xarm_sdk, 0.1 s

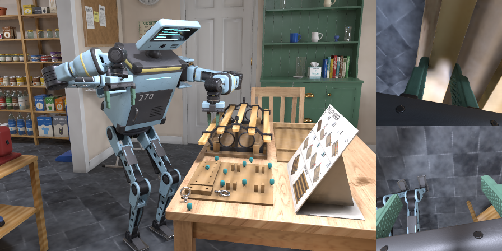R 402 -380 1007, 0 0 -100, 0 -100 0, 110. L 490 102 845, 0 0 -100, 81 59 0, 29. Base. Camera 1679 -1110 1250, -73 64 -23, 66 75 -2
right.set_servo_cartesian([401.8, -379.9, 1006.7, 180.0, -0.1, 0.0])
right.set_gripper_position(850)
left.set_servo_cartesian([490.3, 101.9, 844.6, 180.0, -0.1, 126.0])
left.set_gripper_position(227)
base.move(0.0, 0.0, 0.0)

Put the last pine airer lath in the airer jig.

right.set_servo_cartesian([401.7, -379.8, 1006.8, 180.0, -0.1, 0.0])
left.set_servo_cartesian([486.3, 106.4, 845.6, 180.0, -0.1, 126.0])
left.set_gripper_position(11)
